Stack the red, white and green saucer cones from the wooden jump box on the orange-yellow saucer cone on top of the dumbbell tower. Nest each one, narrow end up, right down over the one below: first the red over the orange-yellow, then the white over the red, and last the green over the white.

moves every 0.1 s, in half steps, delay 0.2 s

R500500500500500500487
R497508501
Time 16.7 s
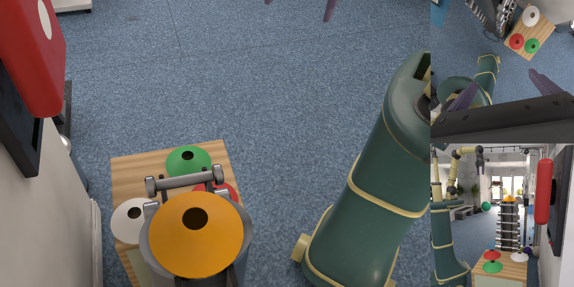C549 R537594416500600499416500554110e615541412

R494524504500500500479
R490546507500502500500
R485564509499506502487
R480580510499510502500
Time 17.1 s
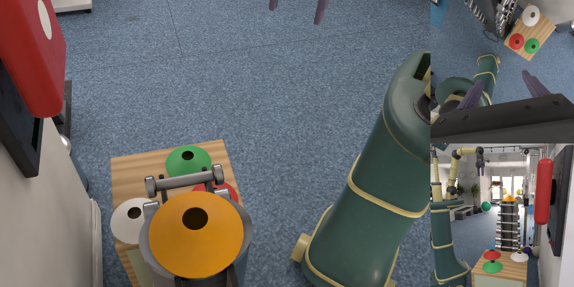C549 R535600416500600499416500554083e613541412

R478594514498512504487
R475596515498514504500
R474596512498518504486
R473598510497520505500
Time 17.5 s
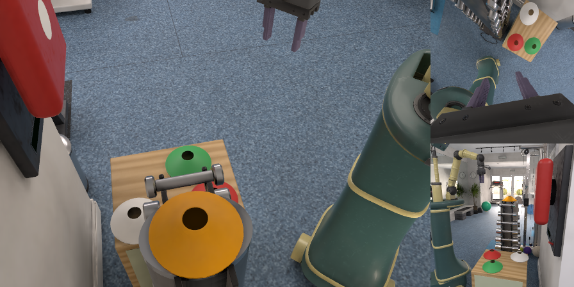C549 R530620419498600498421499562057e607543410

R475598511499520506487
R477596511499520506500
R476598513497522505487
R476598513497524505500
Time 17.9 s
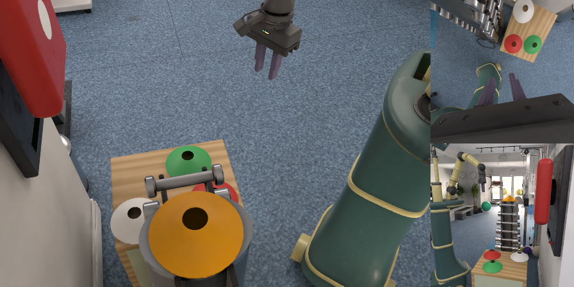C549 R525642421494600498432497573030e596548408

R474596512497524505490
R477600511497524507500
R477602511497526507500
R478600514499526506500
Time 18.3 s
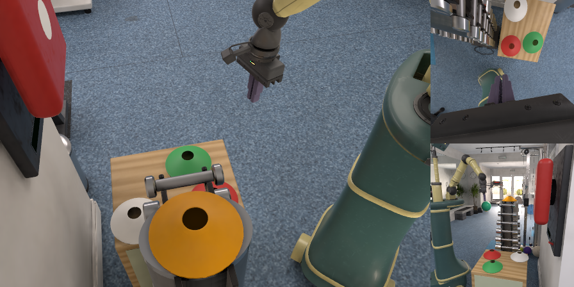C549 R519664424489599497447497585003e582556408

R478600514499526506500
R479598512497526507500
R478600514497526507500
R476600513497524507500
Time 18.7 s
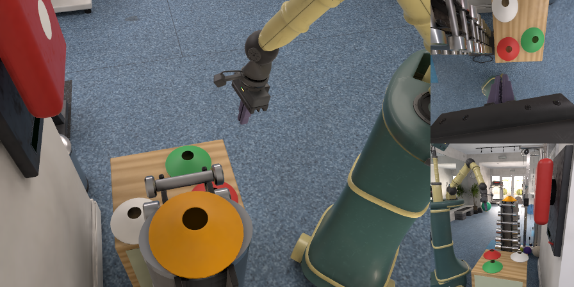C549 R514687427485599498465496594003e568568411

R474596512497524507500
R473594512497524505500
R473594512497524505500
R473596512497522505500
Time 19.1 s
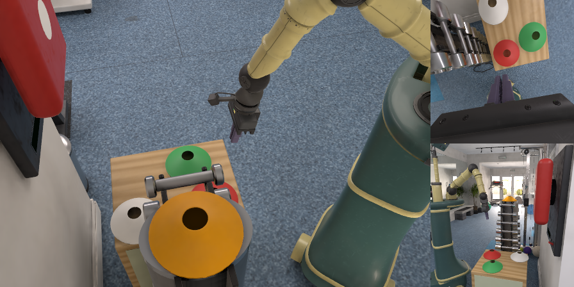C549 R508709430480598500484497599003e555583418

R473598512497520505500
R473600512497520505500
R474600512497520505500
R476598513499516506500
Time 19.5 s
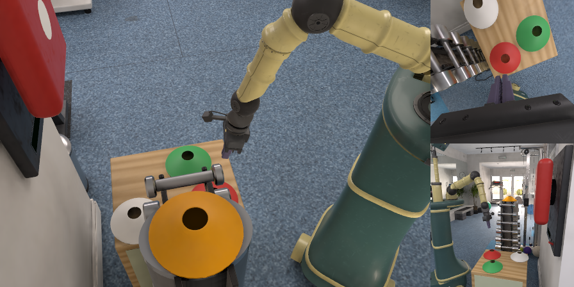C549 R502731433477597502501499600003e546603425

R476598513499514506500
R478598514498512504500
R479600512498508504500
R481594507498504504500
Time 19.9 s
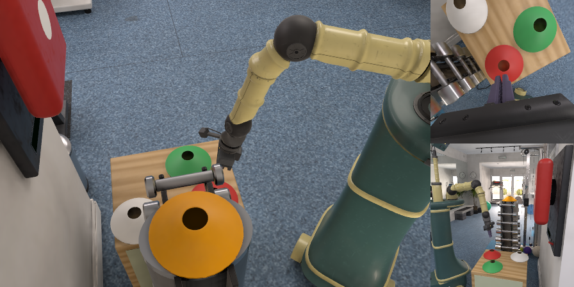C549 R497754436475597504513500599003e541625429

R488588503
R492568498
R495548497
R497526501
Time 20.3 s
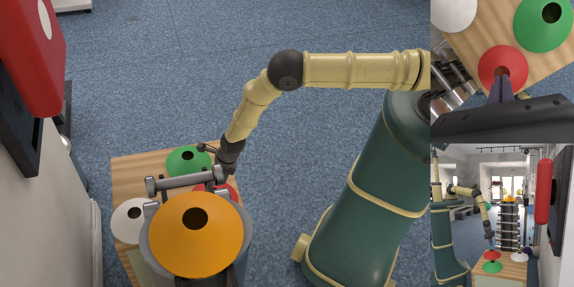C549 R495773437474596503515501599003e541645429

R500510500
R499500502
hold
hold
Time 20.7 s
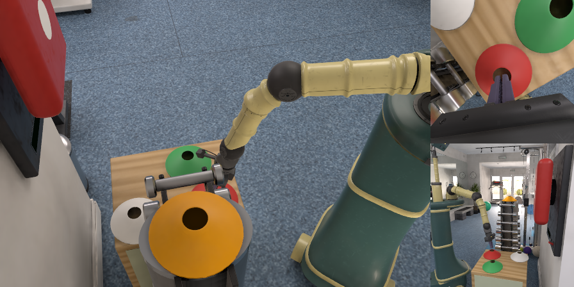C549 R494777437473596503514501599003e541649429

R501506498
R502514496
R501524494
R498528495
R499526497
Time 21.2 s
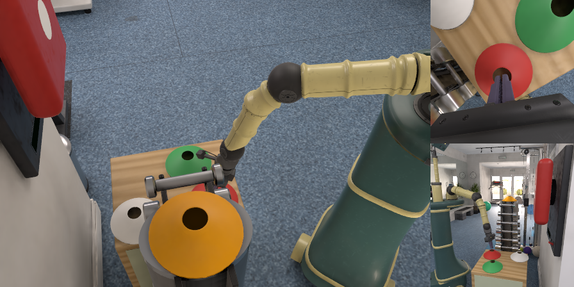C549 R494779437473596503514501599003e542652428

R500520500
R500516500
R500510500500500500523e501514487
R500504500e500508487
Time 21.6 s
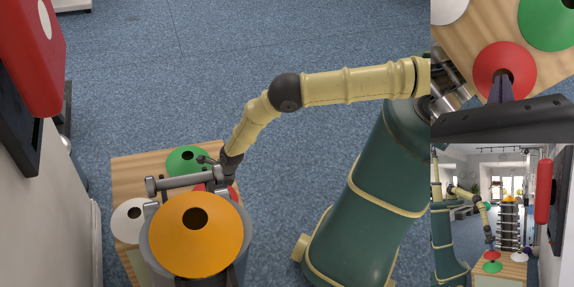C549 R494784436473596503514501599003e543658426

Re500502496
hold
R500500500500500500508
R500500500
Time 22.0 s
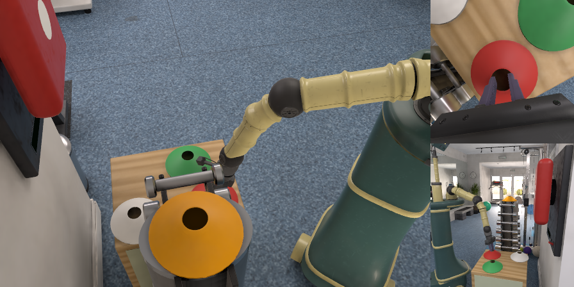C549 R494785436473596503514501599025e543659425

R502498501
R502492501
R500482500
R500470500
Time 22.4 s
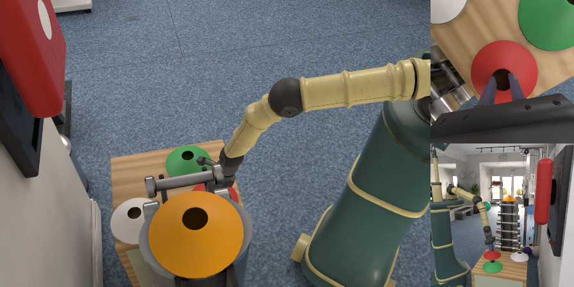C549 R495785436473596503514501599028e543658425

R499460502
R499450502
R502444501
R501450498
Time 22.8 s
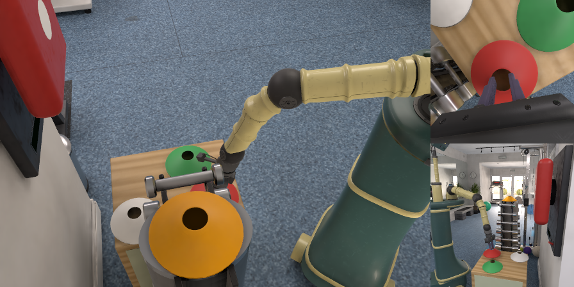C549 R494778436473596503514501599028e541649428

R500462500
R500478500
R502490501
hold
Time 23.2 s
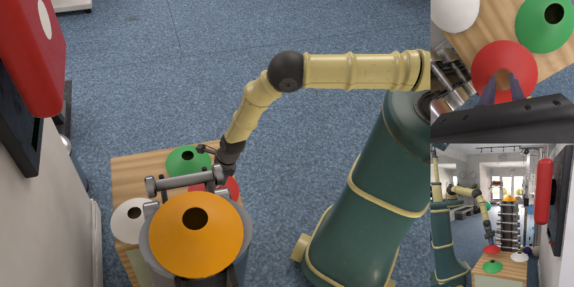C549 R494768436473596503514501599028e541640429

R500500500
hold
R500490500
R500472500
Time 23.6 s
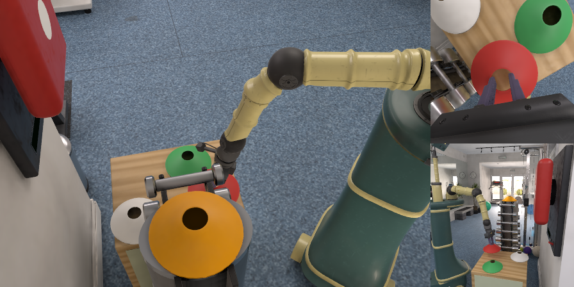C549 R495768436473596503514501599028e540640429

R501448498500498500500
R501426498500496500500
R498408499500494500500
R497396497501490498500
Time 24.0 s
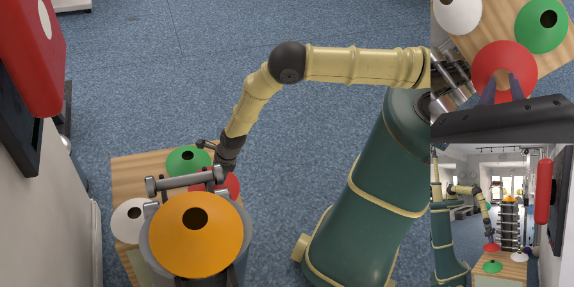C549 R495759436473596503513500599028e541629429

R498392499501488498500
R499388502500488500500
R501390503500488500500
R500392500500486500500
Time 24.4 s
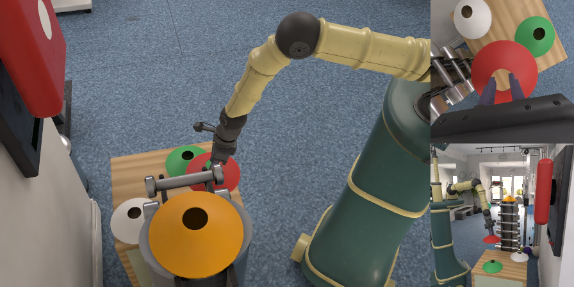C549 R494736436473596501506500600028e544607426

R501394498501484498500
R501394498501484498500
R500392500500484500500
R502392501498484499500
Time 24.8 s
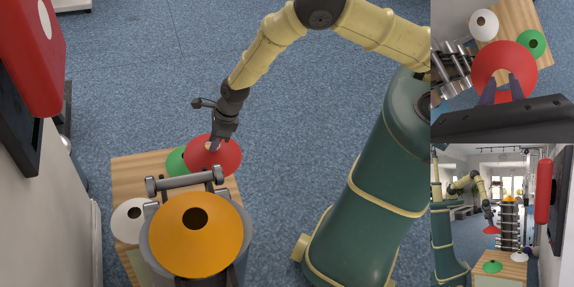C549 R494712436473596499494500600028e552589421

R500392500498484499500e541438477
R501392494500482500500e542442475
R500392487500482500500
R498392486501484498500
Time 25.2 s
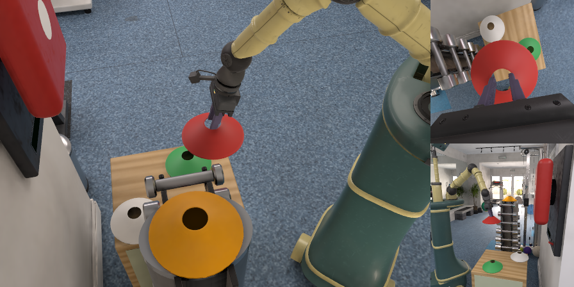C549 R495688435473596495482501598028e562574417

R497394483501484498500
R494396475500484500500
R494398464500486500500
R493406453500486500500
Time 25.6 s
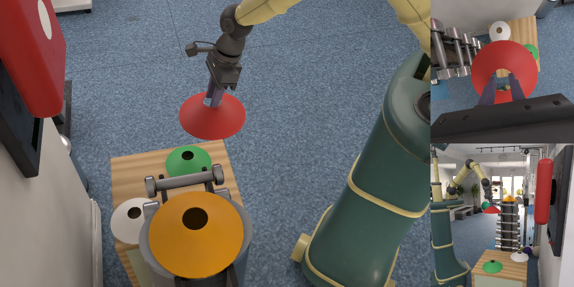C549 R494664432475596492469500595028e571564414

R492418437500486500500
R490432421500488500500
R492446408500490500500
R493462400500490500500
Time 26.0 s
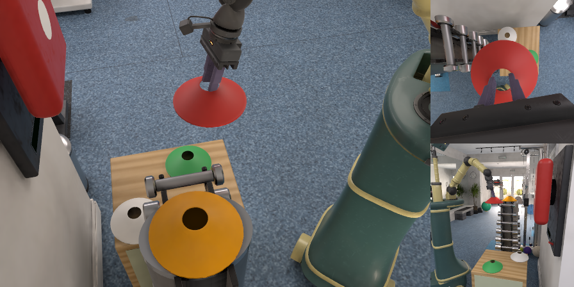C549 R493644419475596489459500591028e578559408

R493474396500492500500
R492482393
R493488396
R493492404
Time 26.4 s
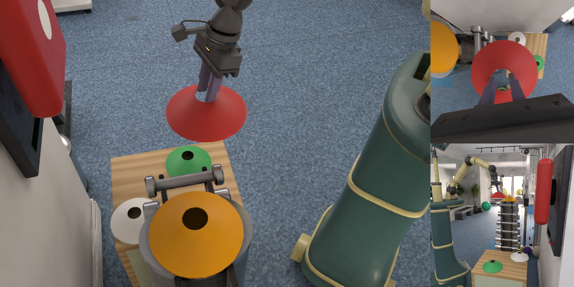C549 R492636397476596488454500589028e580559399

R495494425
R495498449
R497500472
hold
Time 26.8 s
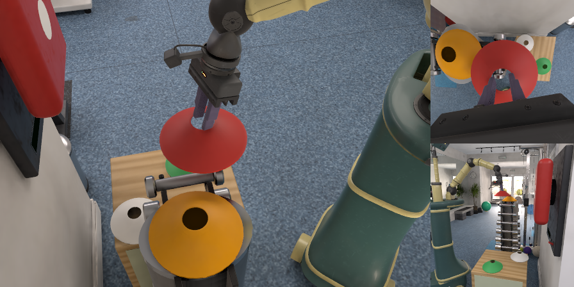C549 R490635378476596488454500589028e580561391

hold
hold
hold
hold
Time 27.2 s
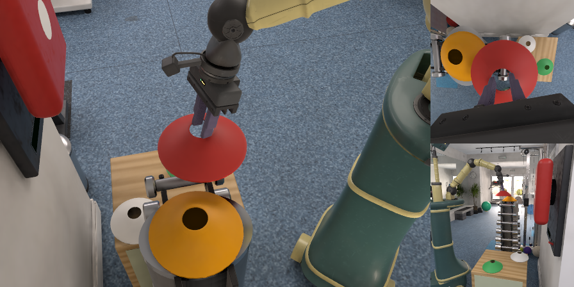C549 R490635376476596488454500589028e580561391

R504498502
R501498503
hold
hold
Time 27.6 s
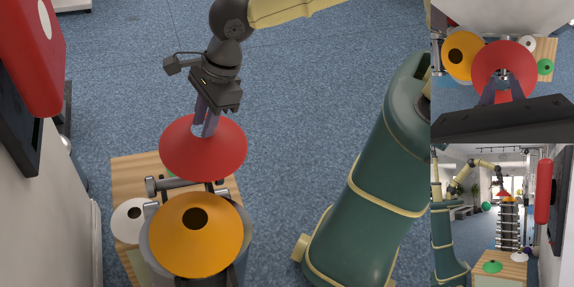C549 R491635376476596488454500589028e580561391

hold
hold
R499500484
R499500469
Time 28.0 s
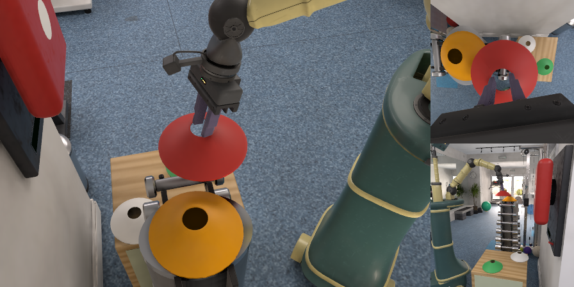C549 R491635376476596488454500589028e580561391

R499500445
R495498425
R493500415
R490502412
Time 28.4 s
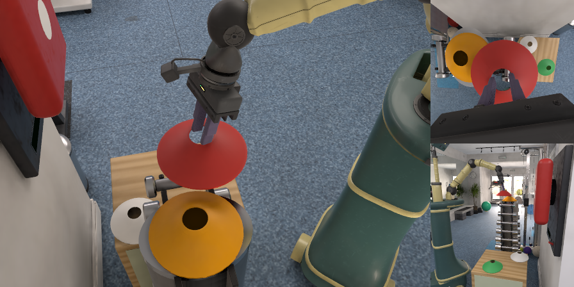C549 R490635367476596488454500589028e579564386

R492506408e488538450
R494514409e488542450
R497530426e487536461
R497544448e489530471
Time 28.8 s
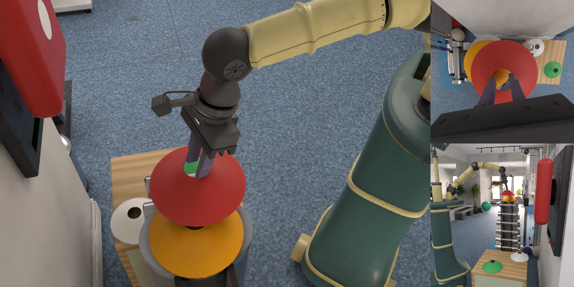C549 R489636347476596488454500589028e576572375

R497544472e491522481
R497540488e494516489
R502532496
R504524502
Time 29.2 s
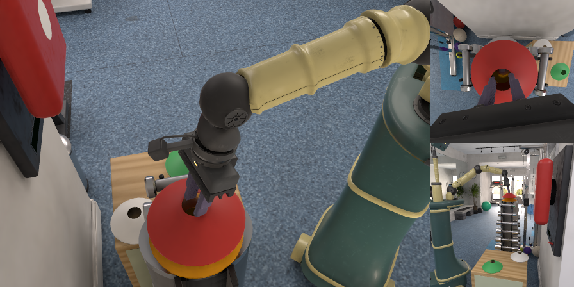C549 R488645337476596488454500589028e574577370

R502516501
R500512496
R502510496
R503508499
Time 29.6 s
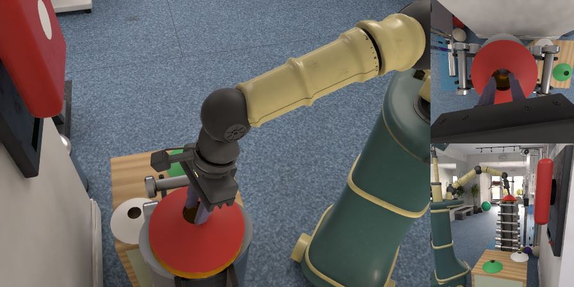C549 R488650337476596488454500589028e574578370

hold
hold
hold
R498500504
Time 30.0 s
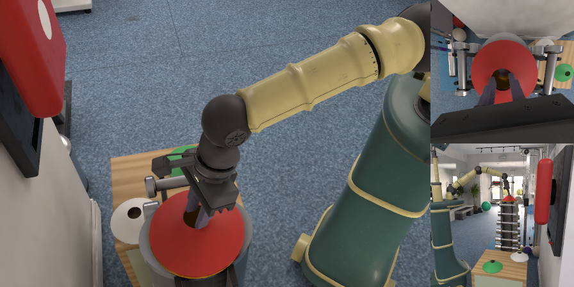C549 R488652336476596488454500589028e574578369

R498500504500500500490
R499500502500500500490
hold
hold
R502496501500500500492
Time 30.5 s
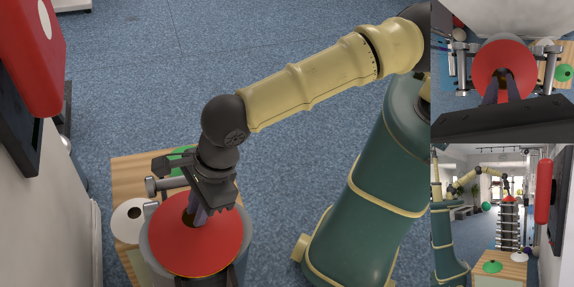C549 R488652337476596488454500589018e574578370

R500484500
R500468500500500500490
R497452505
R495442515
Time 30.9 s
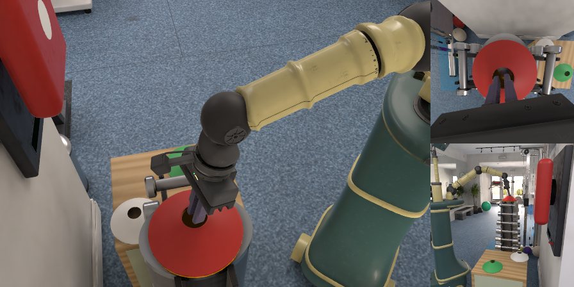C549 R488648336476596488453500589000e574578370

R487444542499502502500
R479454570498504504500
R471468586498506508500
R465482596498510510500
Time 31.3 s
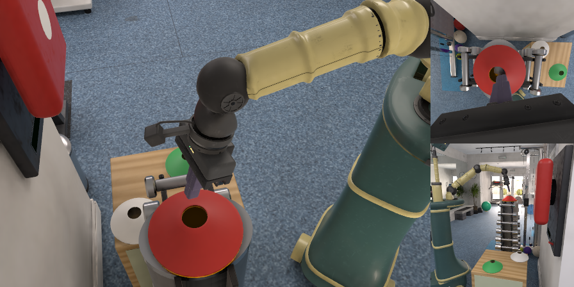C549 R485637345475596487455500589000e575573376

R460494596497512512500
R456500596498512514500
R454510591497514516500
R451518587496516518500
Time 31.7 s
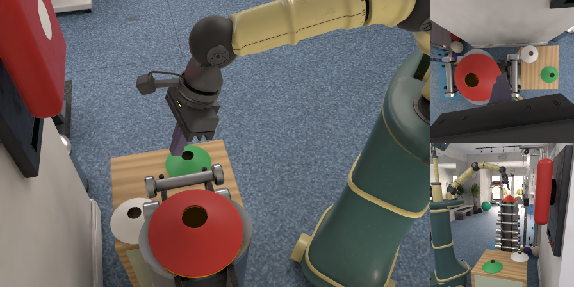C549 R476635366465593488463498593000e573569385

R452526586496516518500
R453532588498516519500
R451540583498516519500
R450544580496516518500
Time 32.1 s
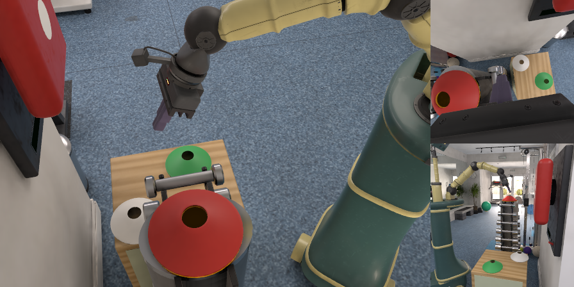C549 R465640385451587490474496597000e569570393

R452550581495516520500
R453556578495516520500
R457562570496516518500
R461566561498516519500
